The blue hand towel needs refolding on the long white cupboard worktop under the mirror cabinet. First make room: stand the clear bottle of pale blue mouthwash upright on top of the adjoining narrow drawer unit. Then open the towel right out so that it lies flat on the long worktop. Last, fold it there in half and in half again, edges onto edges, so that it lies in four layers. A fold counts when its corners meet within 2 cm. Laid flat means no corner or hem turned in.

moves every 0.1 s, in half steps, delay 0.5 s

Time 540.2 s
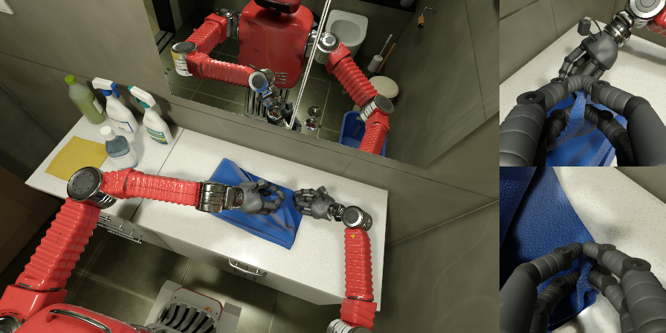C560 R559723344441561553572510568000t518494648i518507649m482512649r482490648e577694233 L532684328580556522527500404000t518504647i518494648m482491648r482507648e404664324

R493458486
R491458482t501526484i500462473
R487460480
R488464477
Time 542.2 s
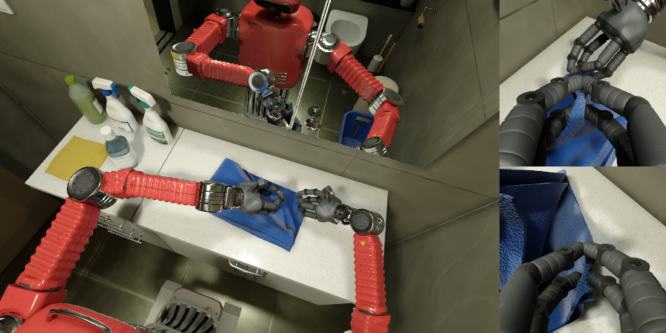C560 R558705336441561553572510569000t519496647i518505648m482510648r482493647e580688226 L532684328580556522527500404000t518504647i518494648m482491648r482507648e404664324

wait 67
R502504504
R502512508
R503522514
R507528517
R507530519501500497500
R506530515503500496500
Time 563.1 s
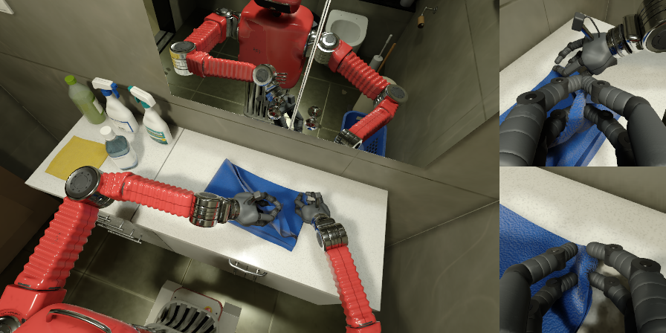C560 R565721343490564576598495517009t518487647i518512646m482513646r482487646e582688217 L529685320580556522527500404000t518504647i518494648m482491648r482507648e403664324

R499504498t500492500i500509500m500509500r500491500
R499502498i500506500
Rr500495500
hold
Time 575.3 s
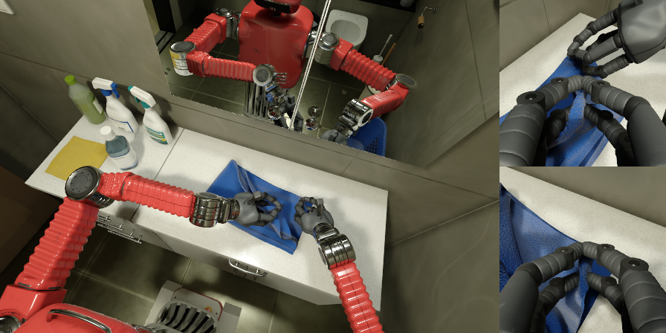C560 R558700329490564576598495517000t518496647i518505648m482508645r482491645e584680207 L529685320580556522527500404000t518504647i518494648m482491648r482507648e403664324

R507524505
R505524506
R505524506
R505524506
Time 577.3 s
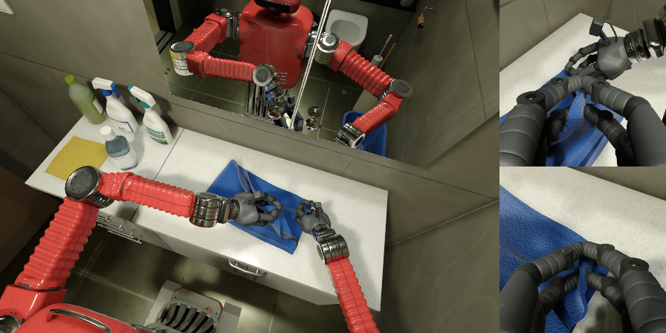C560 R564721335490564576598495517000t518496647i518505648m482508645r482491645e583687209 L529685320580556522527500404000t519504647i518494648m482491648r482507648e403664324

R505496497t500497500i500504501m500504500r500496500
R506494499i500503500m500502500r500498500
R504494500t500494500i500506500m500505500r500495500
R504496500t500498500i500502500m500501500r500499500
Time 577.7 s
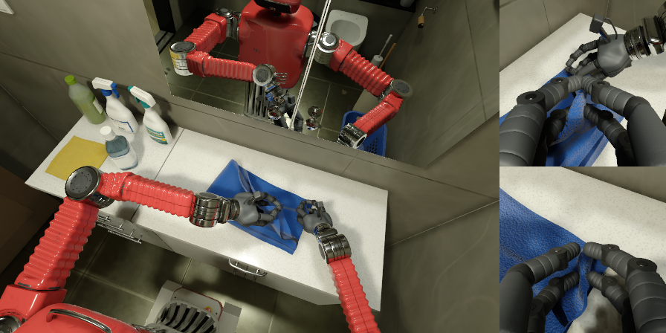C560 R566721335490564576598495517004t518490646i518509646m482511647r482489647e583687209 L529685320580556522527500404000t518504647i518494648m482491648r482507648e403664324

R504496500t500496500i500504500m500504500r500496500
R504494500t500498500m500502500r500498500
R507488496t500495500i500506500m500505500r500495500
R512480494499500503500t500499500i500502500m500502500r500498500
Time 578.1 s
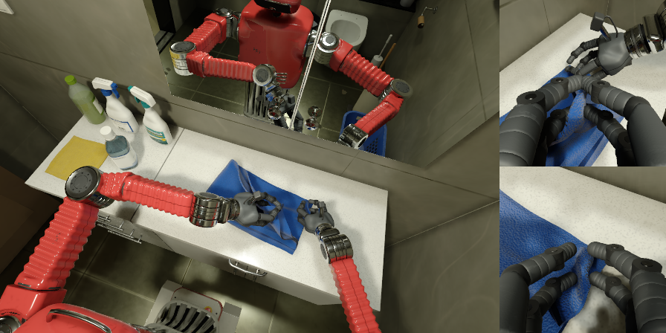C560 R567720335490564576598495517012t518486646i518513647m482515646r482485647e583687209 L529685320580556522527500404000t518504647i518494648m482491648r482507648e403664324

R522468491499500507500t500496500i500504500m500504500r500496500
R527464491499500507500t500498500i500502500m500502500r500498500
R520470492500500504500t500495500i500505500m500505500r500495500
R509482495499500503500t500493500i500508500m500507500r500493500
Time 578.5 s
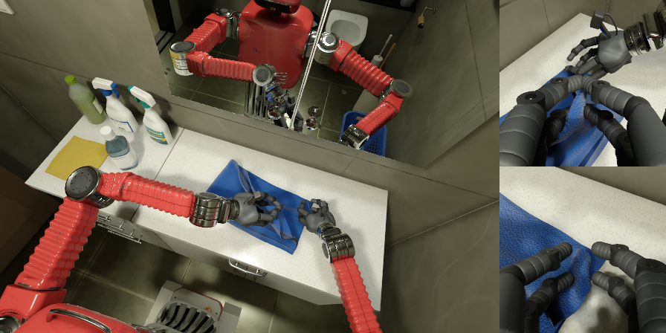C560 R568720335490564576598495517020t518482646i518518646m482518646r482482647e583687209 L529685320580556522527500404000t518504647i518494648m482491648r482507648e403664324

Rt500490500i500510500m500510500r500490500
R500496500i500508500m500508500r500492500
hold
hold
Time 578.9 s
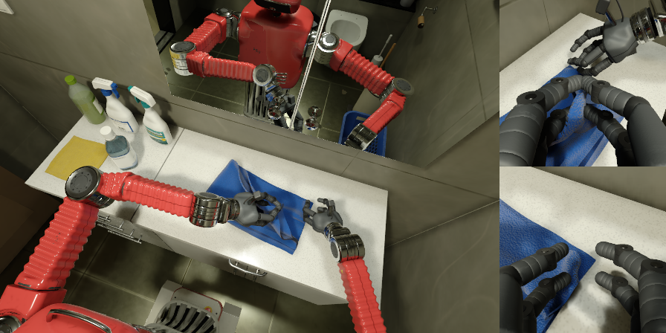C560 R572715334488564576599499517028t518478646i518522646m482522646r482478647e584685208 L529685320580556522527500404000t518504647i518494648m482491648r482507648e403664324

R497498495499500507500
R495500491498500517500t500501500i500499500m500499500r500501500
R494504485496500527500t500504499i500494499m500495499r500506499
R491506482495500534500t500501500i500499500m500499500r500502500
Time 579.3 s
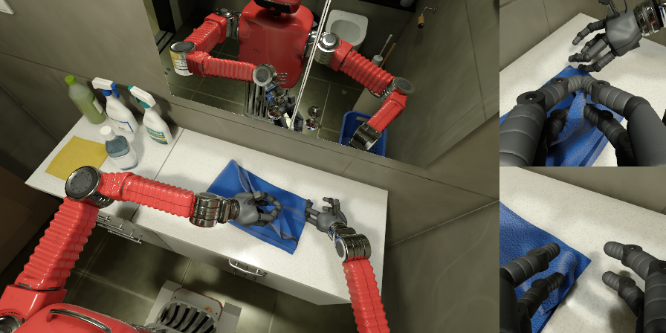C560 R573713334487564575599500517047t518468647i518531647m482531646r482469647e584685208 L529685320580556522527500404000t519504647i518494648m482491648r482507648e403664324

R491506482493500535500t500502500i500497500m500497500r500503500e501496493
R490508485494500532500t500500501i500501500m500501500r500499500e500502491
R487514489498500522500r500499500e500506496
R485522492498500510500i500501500m500501500
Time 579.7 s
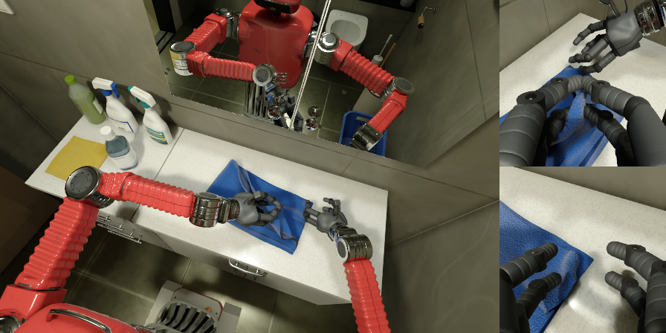C560 R573713333485564575599504517050t518467647i518533647m482533646r482467647e584685207 L529685320580556522527500404000t518504647i518494648m482491648r482507648e403664324

R483518498
R479516499
R478508500
R477500503
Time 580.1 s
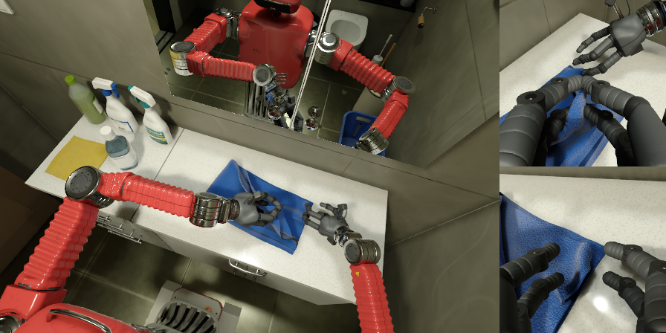C560 R571715330468561572594530516044t518470646i518530646m482530646r482471647e584685205 L529685320580556522527500404000t518504647i518494648m482491648r482507648e403664324

R477496503
R477496503
R477496503
R478494505
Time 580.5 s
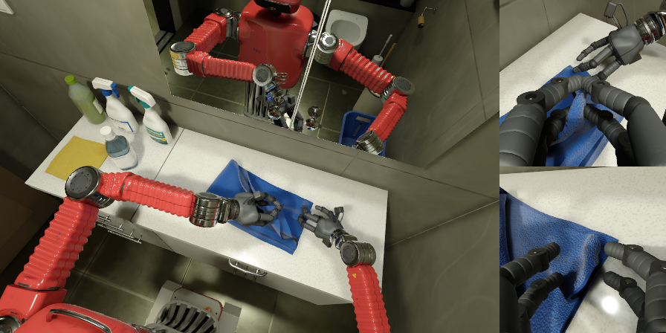C560 R567720329466561572593534515045t518469647i518530646m482531646r482470646e584686205 L529685320580556522527500404000t518504647i518494648m482491648r482507648e403664324

R484488504
R490484503
R495478503
R496476505
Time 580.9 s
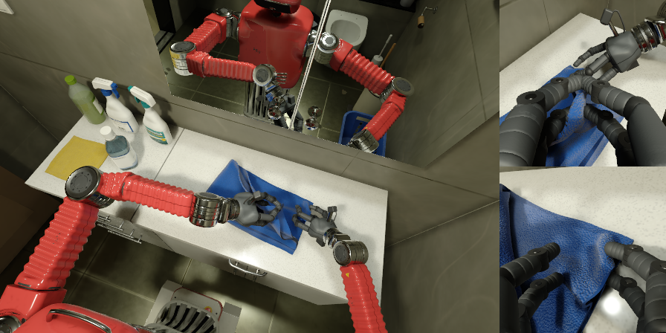C560 R562720330466561572593534515045t518469647i518530646m482531646r482470646e584687206 L529685320580556522527500404000t518504647i518494648m482491648r482507648e403664324

R497474504
R497476504
R499482503
hold
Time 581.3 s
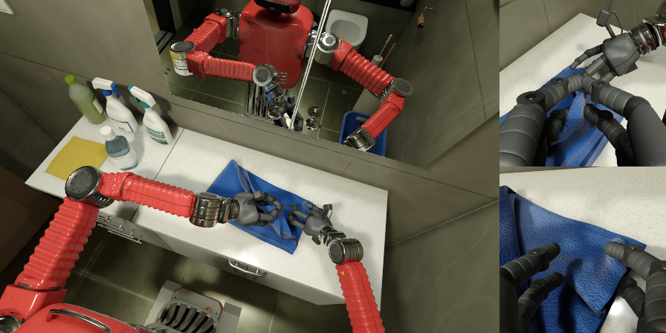C560 R559719331466561572593534515045t518469647i518530646m482531646r482470646e584687207 L529685320580556522527500404000t518504647i518494648m482491648r482507648e403664324

hold
R499496498
hold
hold
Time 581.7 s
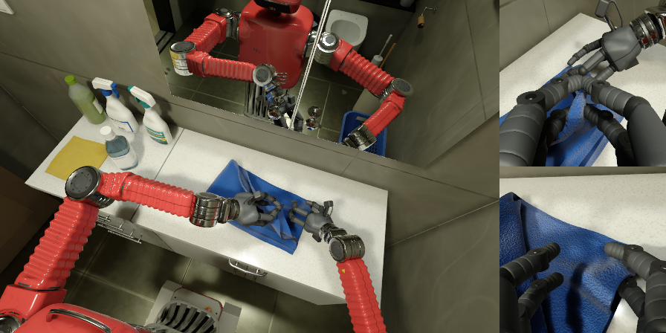C560 R558714332466561572593534515045t518469647i518530646m482531646r482470646e584686208 L529685320580556522527500404000t519504647i518494648m482491648r482507648e403664324

hold
R503498501
R507500505
R510504511
R513506516
R515506517
R517506516
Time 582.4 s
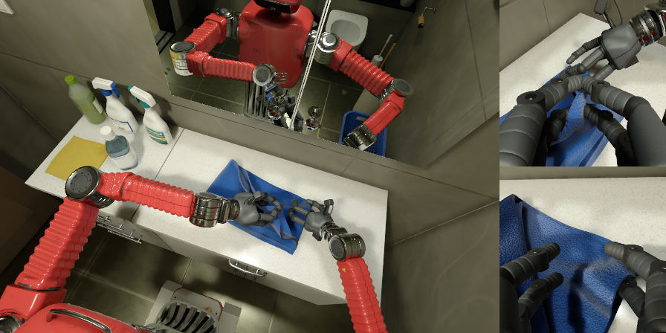C560 R558713333466561572593534516045t518469647i518530646m482531646r482470646e584686209 L529685320580556522527500404000t518504647i518494648m482491648r482507648e403664324

R519508515
R520508512
R523508510
R522506509
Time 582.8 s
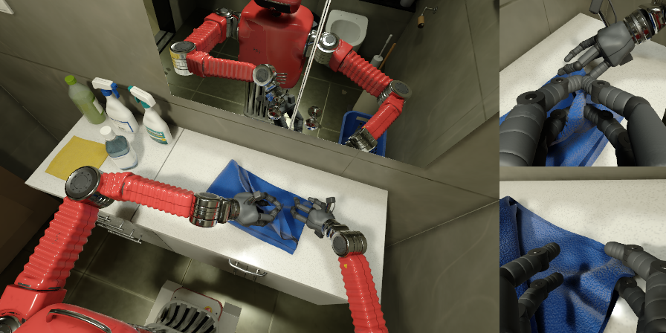C560 R561715336466561572593534516045t518469647i518530646m482531646r482470646e583687211 L529685320580556522527500404000t518504647i518494648m482491648r482507648e403664324

R524504508
R528502506
R533500503
R535496502i500501500r500499500
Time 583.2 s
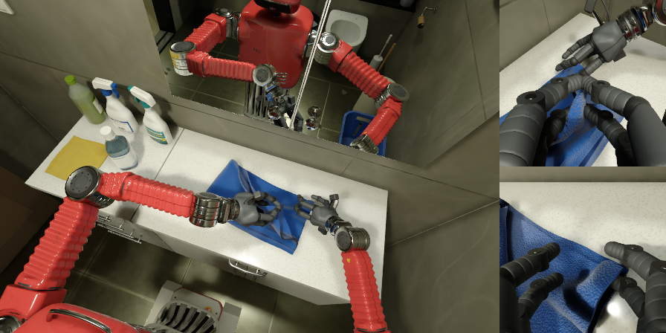C560 R565717339466561572593534516045t518469647i518530646m482531646r482470646e583688215 L529685320580556522527500404000t518504647i518494648m482491648r482507648e403664324

R531492500500498496500
R524490494503496489500t500498499i500502500m500501500r500498500
R513484486505494479500i500502500m500502500r500498500
R505478479508492471500t500499500i500501500r500499500e507480474
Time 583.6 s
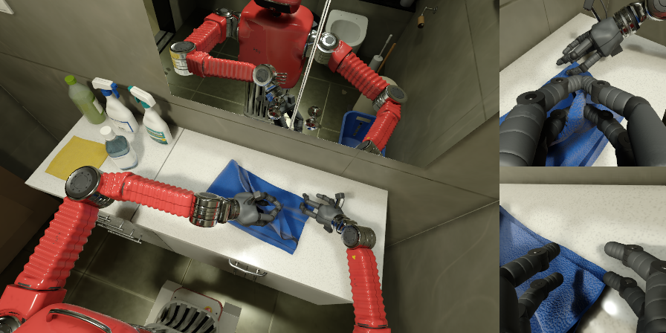C560 R571719341466560572593534516045t518469647i518530646m482531646r482470646e582689217 L529685320580556522527500404000t518504647i518494648m482491648r482507648e403664324

R500474478508490467500t500497500i500503500m500504500r500497500
R497478477508490467500m500503500
R498484483505492475500t500497500i500503500r500497500
R498488488504494482500
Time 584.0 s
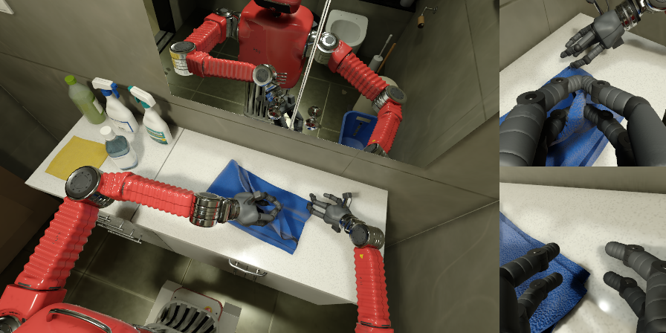C560 R577718341467561572594529518047t518469647i518531646m482531646r482469646e582689218 L529685320580556522527500404000t518504647i518494648m482491648r482507648e403664324

hold
R498494496
hold
hold
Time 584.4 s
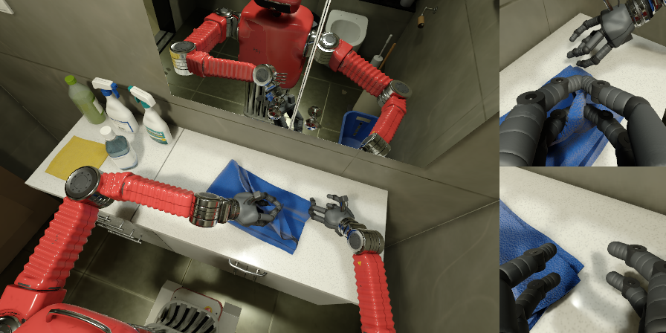C560 R578714337476564573597508525052t518466646i518534646m482534646r482466646e583686212 L529685320580556522527500404000t518504647i518494648m482491648r482507648e403664324

hold
R499500494499498503500t500501500i500499500m500500501r500501500
R498502488497494506500t500505499i500494499m500494499r500507499
R496504479495490512500t500501500i500499500m500499500r500501500
R492506477494488514500t500503500i500497500m500496500r500503500
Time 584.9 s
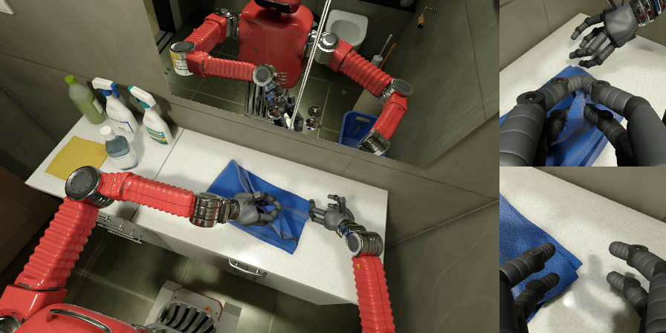C560 R577713335479564574596500527055t518465646i518535646m482535646r482465646e583685211 L529685320580556522527500404000t518504647i518494648m482491648r482507648e403664324

R494506476492486515500i500497500m500497500r500503500
R494506476493486517500t500509499i500488498m500487498r500513498
R492506475493486517500t500501500i500500501m500499500r500500501
R492506475493486517500t500502501i500499501m500499501r500501501
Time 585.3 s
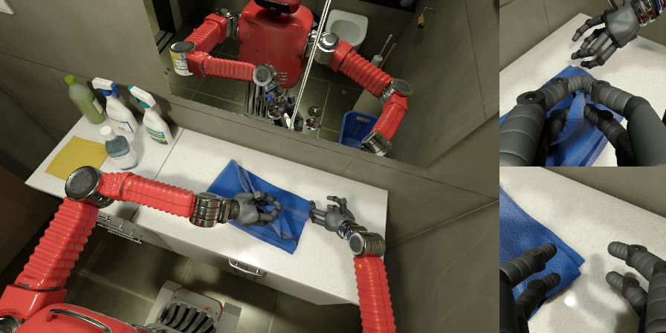C560 R577714334476565572596503529052t518466646i518534646m482534646r482466646e583685210 L529685320580556522527500404000t518504647i518494648m482491648r482507648e403664324

R493506474493484517500t500503501i500499501m500499501r500501501
R494508476492486515500i500496500r500505500
R495508478494488514500t500505500i500495500m500495500r500505500
R494504480495488512500t500505500i500495500m500496500r500504500
